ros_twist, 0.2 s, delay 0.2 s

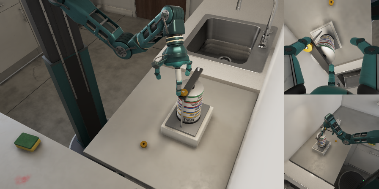R 582 136 287, 0 0 -100, -81 58 0, 117, tips 0 -70 152, 56 32 153, -56 33 153. Base. Camera 1064 -403 932, -56 43 -71, 66 75 -7

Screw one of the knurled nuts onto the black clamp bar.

twist: {linear: {x: 0.041, y: 0.040, z: -0.001}, angular: {x: 0.00, y: 0.00, z: 0.00}}
gripper: {position: 0.109}
thumb: {thumb_x: 0.000, thumb_y: -0.016, thumb_z: -0.003}
index: {index_x: 0.000, index_y: 0.000, index_z: 0.000}
middle: {middle_x: 0.000, middle_y: 0.000, middle_z: 0.000}
cmd_vel: {linear: {x: 0.000, y: 0.000}, angular: {z: 0.00}}
